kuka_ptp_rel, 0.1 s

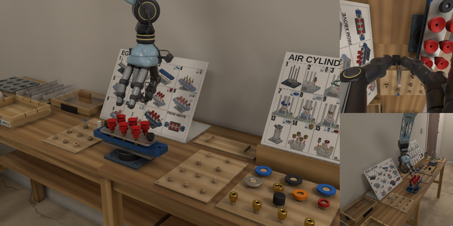R joints -26 75 -35 93 67 39 136, 717 7 965, -4 0 -100, -100 6 5, 11, tips 0 -18 176, 30 108 171, 0 16 178, -30 95 177. Torso joints 871. Base. Camera -279 -722 1381, 79 50 -36, 53 -85 -1

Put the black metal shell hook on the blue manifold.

PTP_REL {A1 1.00, A2 0.35, A3 -0.74, A4 0.15, A5 0.56, A6 0.55, A7 -1.51}
GRIP(0.0)
SET_torso({t1 3.1})
